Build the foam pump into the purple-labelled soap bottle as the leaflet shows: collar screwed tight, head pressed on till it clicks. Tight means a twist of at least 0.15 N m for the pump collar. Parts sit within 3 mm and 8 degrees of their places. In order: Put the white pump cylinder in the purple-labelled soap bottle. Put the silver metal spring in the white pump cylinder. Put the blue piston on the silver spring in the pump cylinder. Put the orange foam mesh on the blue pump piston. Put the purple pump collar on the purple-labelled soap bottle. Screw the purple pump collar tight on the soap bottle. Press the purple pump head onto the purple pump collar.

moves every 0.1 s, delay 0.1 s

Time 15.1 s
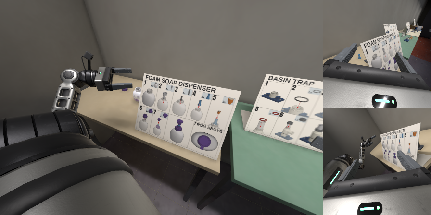C539 R559538268435507576571541557110e584594188 L466550358597507523522512403110e412586285 E543540

hold
R500497500 L500497500
R500490500e501491500 L500490500e500491500
R500482500e500482500 L500482500e500482500
R500477500e501477500 L500477500e500477500
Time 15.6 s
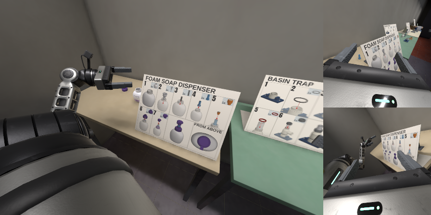C539 R559537268435507576571541557110e585594188 L466549358597507523522512403110e412586285 E543540

R500476500e502477501 L500476500e499478501
R500479500e500479500 L500479500e500479500
R500485500e495483497 L500485500e501482498
hold
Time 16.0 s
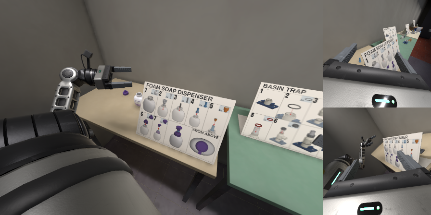C539 R559537268435507576571541557110e586595188 L466549358597507523522512403110e412587286 E543540

hold
hold
hold
hold
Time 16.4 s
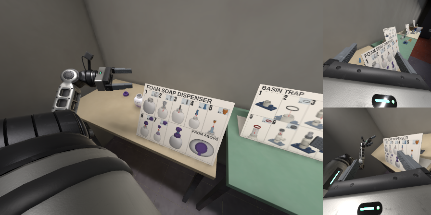C539 R559538268435507576571541557110e584594187 L466550358597507523522512403110e412586285 E543540

L507494504499501503500
L515488509497501507500
L524482516494503514500
L529478520491503521500
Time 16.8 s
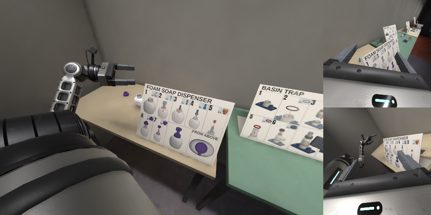C539 R559538268435507576571541557110e584594188 L470546360597515521520510403110e410582289 E543540

L531475522490501525500
L531475520491498525500
L528475516492495523500
L523476513493494520500
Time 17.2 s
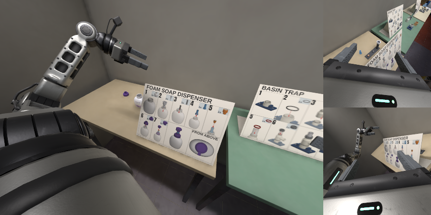C539 R559538268435507576571541557110e584594187 L484536369585551516517503401110e404554309 E543540

L516482509496496512500
L510489505499498505500
L504496503
L501498501500499500500
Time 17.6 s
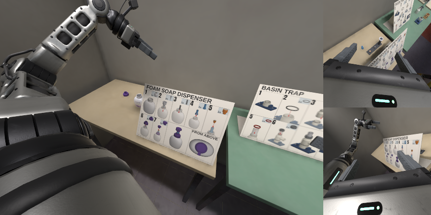C539 R559538268435507576571541557110e584594187 L490529373575564517521500402110e407532317 E543540

hold
L500500500500500500500
hold
B500500496
B500500490
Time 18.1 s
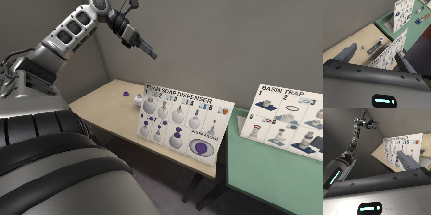C539 R559538268435507576571541557110e584594188 L490529373575564517522500402110e408532318 E543540

B500500483
B500500476
B500500469
B500500462
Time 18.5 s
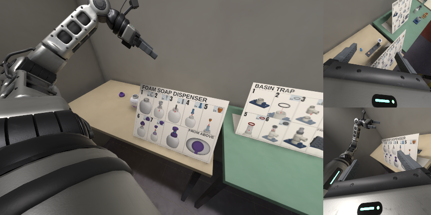C539 R559538268435507576571541557110e585594188 L490529373575564517522500402110e408532318 E543540

L501500500 B500500456
R501500499 B500500450
B500500445
L501499499 B500500439
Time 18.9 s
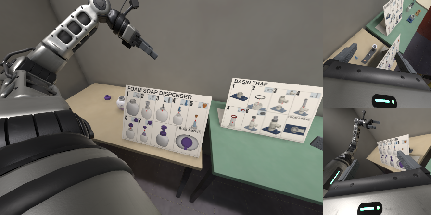C539 R559538267435507576571541557110e584594187 L490529373575564517522500402110e408532318 E543540

B500500434
B500500430
L500500500 B500500426
B500500423
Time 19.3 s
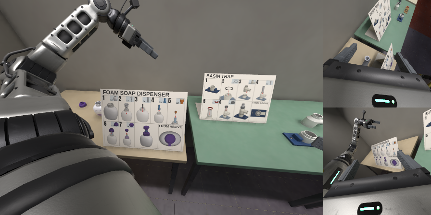C539 R559538267435507576571541557110e584594187 L490529373575564517522500402110e408531318 E543540

B500500420
B500500418
B500500417
B500500416
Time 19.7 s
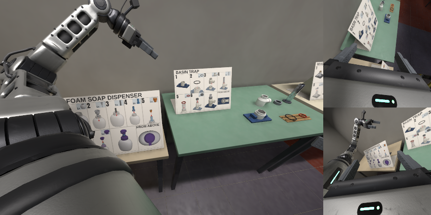C539 R559538267435507576571541557110e584594187 L490529373575564517522500402110e408531318 E543540

L500500500 B500500415
B500500416
L500500500500501500500 B500500417
B500500418
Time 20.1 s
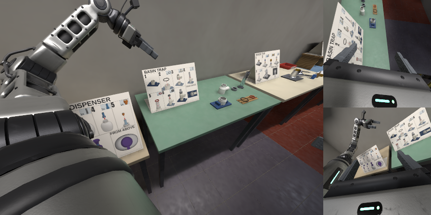C539 R559538267435507576571541557110e584594187 L490529373575564517522500402110e408531318 E543540

B500500420
B500500423
B500500426
B500500430
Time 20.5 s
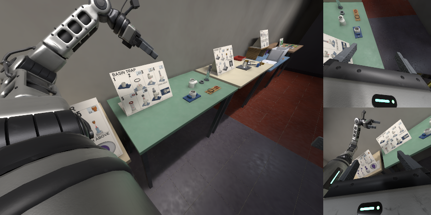C539 R559538267435507576571541557110e584594187 L490529373575564516521500402110e408531318 E543540

B500500434
B500500439
B500500444
B500500450
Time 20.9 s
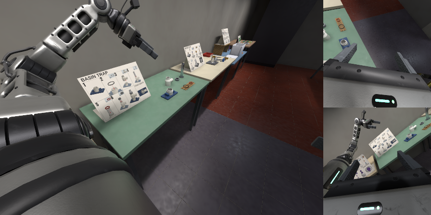C539 R559538267435507576571541557110e584594185 L490529373575564516521500402110e410531320 E543540

L499500500 B500500456
B500500463
R499500500 B500500469
L499499500 B500500476
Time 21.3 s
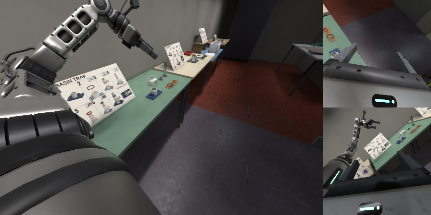C539 R559538267435507576571541557110e584594186 L490529373575564516521500402110e409531319 E543540

L499499500500499500500 B500500483
R499500501 L498500500 B500500490
B499500496
B494500499
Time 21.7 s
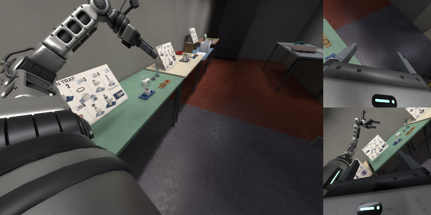C539 R559538267435507576571541557110e584594187 L490529373575565517522500402110e408532318 E543540

B486500500
B476500500
B467500500
B459500500
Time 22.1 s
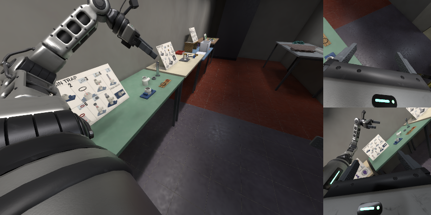C539 R558538268435507575571541557110e584594187 L490529373575565517522500402110e407532317 E543540

B452500500
B446500500
B441500500
B436500500
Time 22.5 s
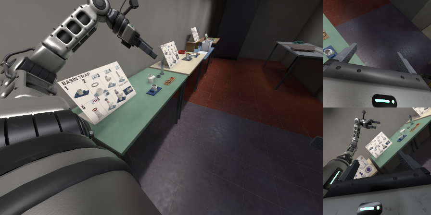C539 R559538268435507576571541558110e582594185 L490529373575565517522500402110e405532315 E543540

B433500500
B431500500
B431500500
B431500499
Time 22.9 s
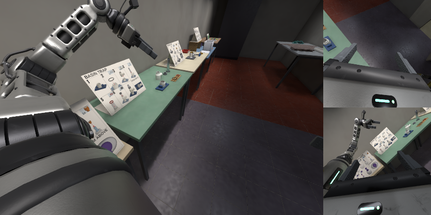C539 R559538268435507576571541557110e584594188 L490529373575564517522500402110e408532318 E543540

B432500499
B435500500
B439500500
B445500500
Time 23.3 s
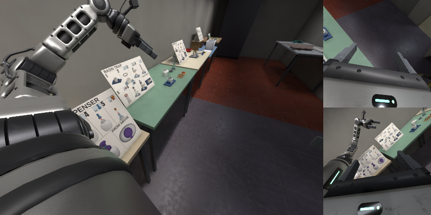C539 R559538268435507576571541557110e582594185 L490529373575564517522500402110e406532316 E543539

B451500500
B458500500
B465500500
B474500500
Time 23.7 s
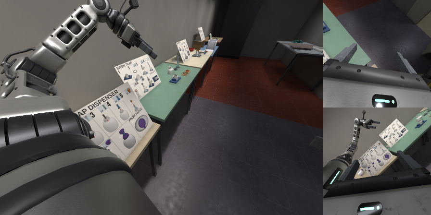C539 R559538268435507576571541557110e585594188 L490529373575564517522500402110e408532318 E543539

B483500500
B492500500
B498500504
B500500512
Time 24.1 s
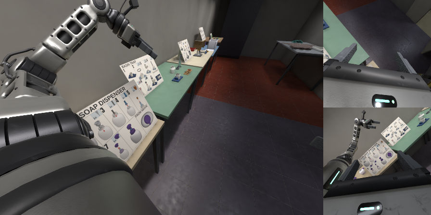C539 R559538268435507576571541557110e585594188 L490529373575564517522500402110e408532318 E543539

B500500523
B500500534
B500500544
R500500501 L499500500 B499500553
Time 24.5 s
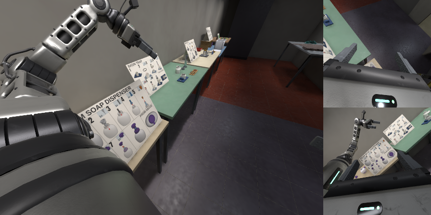C539 R559538268435507576571541557110e584594188 L490529373575564517522500402110e408532318 E543540

B499500561
B500500568
L499500500 B500500573
B500500576
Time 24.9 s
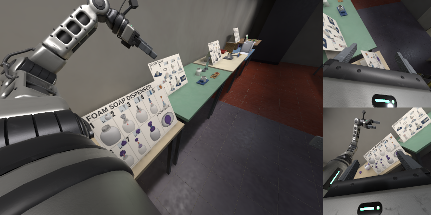C539 R559538268435507576571541558110e585594188 L489529373575564517522500402110e408532318 E543540

B500500579
B500500580
R500500500 B500500579
L500500500 B500500576
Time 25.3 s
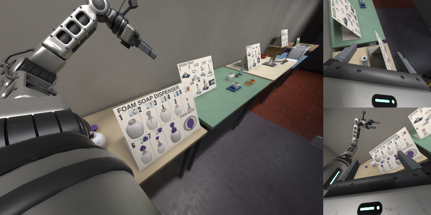C539 R559538268435507575571541558110e585594190 L489529373575564517522500402110e405532315 E543540

B500500572
B500500566
B500500559
L501500500 B500500551
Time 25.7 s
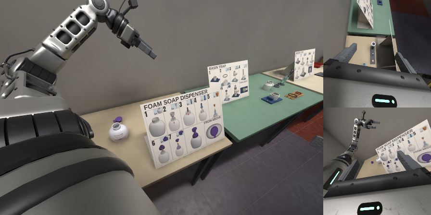C539 R558538268435507575571541558110e585594188 L489529373575564517522500402110e408532318 E543540

B500500542
L501500500 B500500532
B500500521
R501500499 L502500500 B500500510
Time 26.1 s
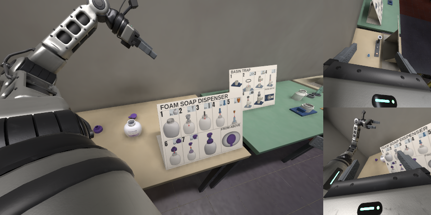C539 R558538268435507576571541558110e585594188 L489529373575564517522500402110e408532318 E543540

hold
hold
hold
hold
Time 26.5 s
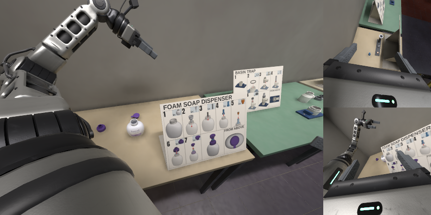C539 R559538268435507576571541557110e584594188 L490529373575564517522500402110e408532318 E543540

L505509500
L509519499
L509534497500500499500
L507546495501500497500
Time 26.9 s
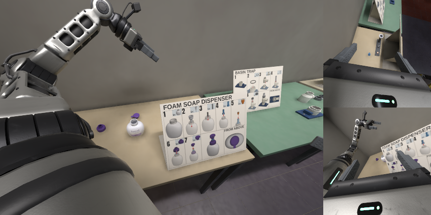C539 R559538268435507576571541557110e584594188 L492533373575565517522500402110e407533318 E543540

L503554493501500497500
L500555492500500497500
L498555492500499496500e491534479
L497556493501499496500
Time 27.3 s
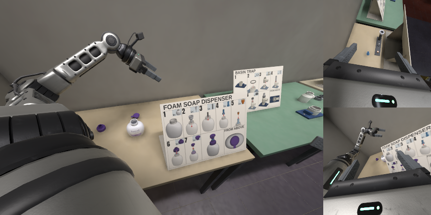C539 R559538268435507576571541557110e585594187 L493555370577561517522500402110e404547312 E543540

L498557494501499496500
L501556496501499496489
L507555499501499495500
L514552503501499495487
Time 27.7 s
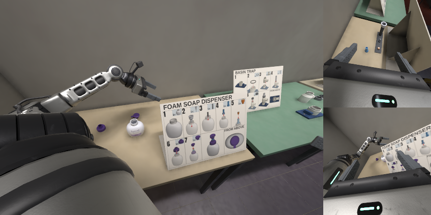C539 R559537268435507576571541557110e585594188 L493579367580556519523500403098e402560303 E543540

L526543508501499495500
L536533512501499496490
L543518513501500498500
L546505512500502500492
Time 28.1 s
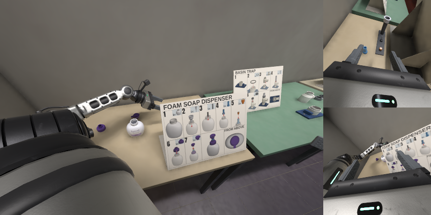C539 R559537268435507576571541557110e585594188 L503599370584550521524500403075e409568305 E543540

L547494510500503502500
L547487507499504505500
L548481504499506507500
L549479501499508509500
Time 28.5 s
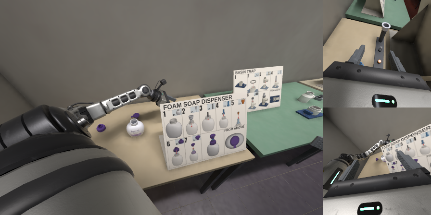C539 R559537268435507576571541557110e585594188 L526597374583553516519500402067e429571320 E543540

L546484499499508509500
L540490498499506507500
L529497498499504505500
L519501499500502503500
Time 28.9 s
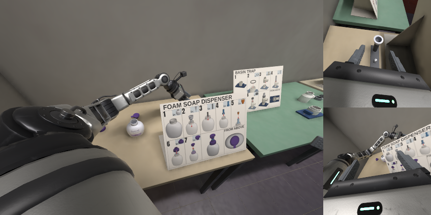C539 R559537268435507576571541557110e585594188 L543592374578562507509500400067e444571327 E543540

L511503500
L506503500
hold
L501501500
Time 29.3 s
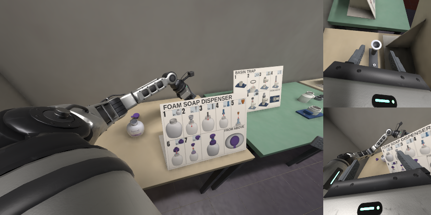C539 R559537268435507576571541557110e585594188 L549593374576564505507500400067e451571328 E543540

L500500500
hold
hold
L506506501
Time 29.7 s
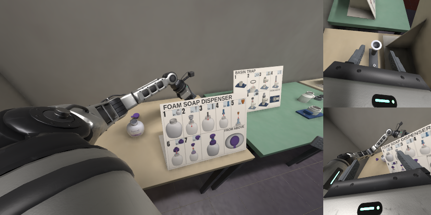C539 R559537268435507576571541557110e585594188 L549593374576564505507500400067e451571328 E543540

L513511502
L517514501
L517514501
L516514501
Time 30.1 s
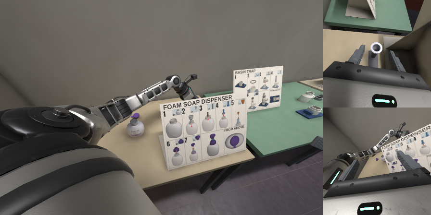C539 R559537268435507576571541557110e585594188 L556598375576564505507500400067e458573328 E543540

L514512501
L510509501
L506505501
L503502500500500500500
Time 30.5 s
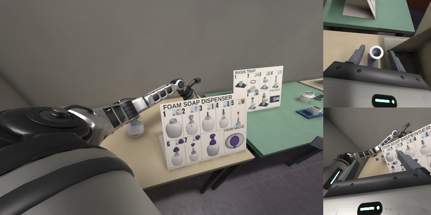C539 R559537268435507576571541557110e585594188 L560602375577564505507500400067e462573327 E543540

hold
hold
L500500500500500500469
hold
hold
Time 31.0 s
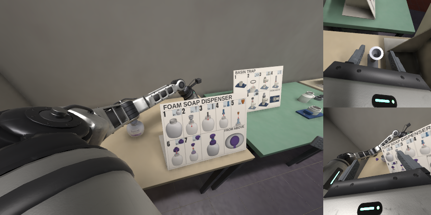C539 R559537268435507576571541557110e585594188 L561602375577564505507500400056e463574327 E543540

hold
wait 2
L500491500
L499482500
L499475500
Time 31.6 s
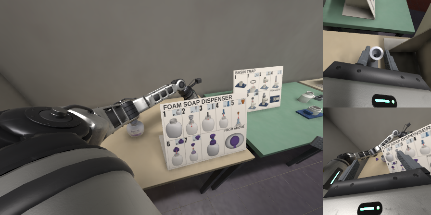C539 R559537268435507576571541557110e585594188 L561601375577564505507500400040e463573327 E543540

L500472500
L500471500
L500471500
L500472500
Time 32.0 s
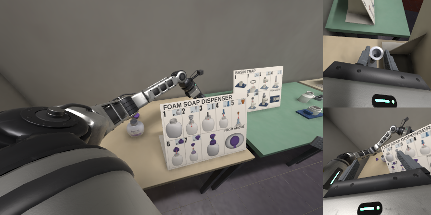C539 R559537268435507576571541557110e585594188 L561590375576564505507500400040e462569330 E543540

L500471500
L499468500
L497466501500499500500
L490472501500497499500e490489505
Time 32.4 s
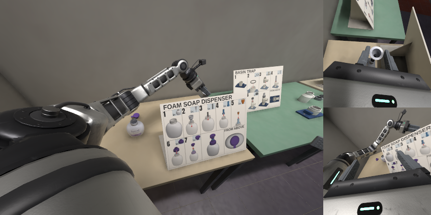C539 R559537268435507576571541557110e585594188 L560577375576564505507500400040e463565332 E543540

L481482500500496498500
L468496496500497498500
L458507492500499498500
L451511487500502498500
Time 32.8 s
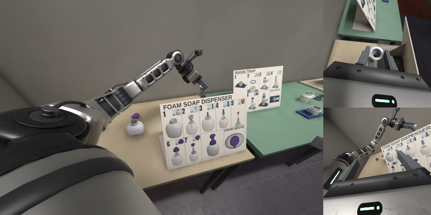C539 R559538268435507576571541557110e584594188 L552569375577563509512500401040e455563333 E543540

L448510482500504499500
L446507479499506500500
L449505478499507500500
L459503480500506500500e454477483
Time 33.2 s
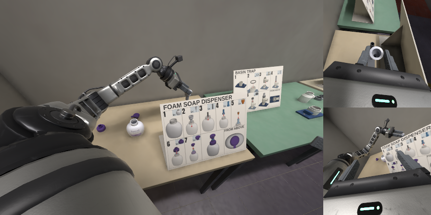C539 R559538268435507576571541558110e585594188 L530573367579561506508500400040e430563326 E543540

L470501484500505500500e462472486
L475501487500504500500e471474488
L476501487500503500500e476486485
L475500485500503500500e482506481
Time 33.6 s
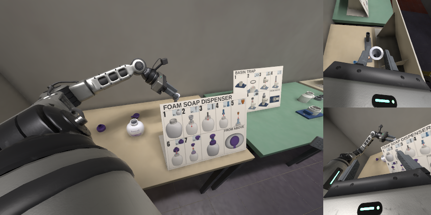C539 R559538268435507576571541558110e584594188 L516573360579561500500500400040e413552320 E543540

L473501484e488526477
L471502483499502500500e491533474
L465502478e490535467
L457502471500501501500
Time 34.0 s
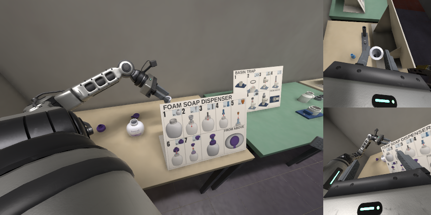C539 R559538268435507576571541558110e584594187 L504573353579561497497500400040e407560310 E543540

L453503467500499502500
L454504465500496502500
L456505463499494502500
L458505463499492502500
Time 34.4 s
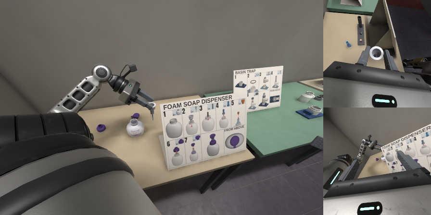C539 R559537268435507576571541558110e585594188 L483574337579562501501501400040e402576283 E543540

L460505464499491502500
L462506467499490501500
L469507477499491501500
L476506488499492501500
